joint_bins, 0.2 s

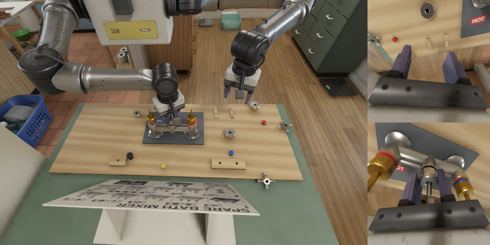R joints 82 -7 -98 90 -98 83 -111, 385 165 974, 0 0 -100, 50 -87 0, 32. L joints 112 85 -118 130 87 -84 20, 352 398 1049, 0 0 -100, -43 -90 0, 60. Torso joints 389. Base. Camera 816 253 1485, -62 -6 -78, -4 100 -5

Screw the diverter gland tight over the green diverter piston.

125 128 131 127 126 131 198 74 128 128 128 128 128 128 128 164 128 128 128 128
